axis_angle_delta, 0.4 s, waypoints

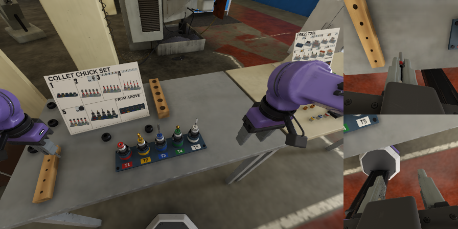R 356 -247 1104, 1 0 -100, 19 -98 0, 59. L 346 416 1043, -1 1 -100, -2 -100 -1, 7. Base. Head 0 49. Camera 128 0 1473, 66 0 -75, 0 -100 0

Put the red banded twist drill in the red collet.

right position: 0.0 0.0 0.0; rotation: 0.58 0.22 0.78 0.1
left position: 5.1 -16.5 1.8; rotation: -0.80 -0.60 0.06 0.4; gripper: 0.0
base: 0.0 0.0 0.0
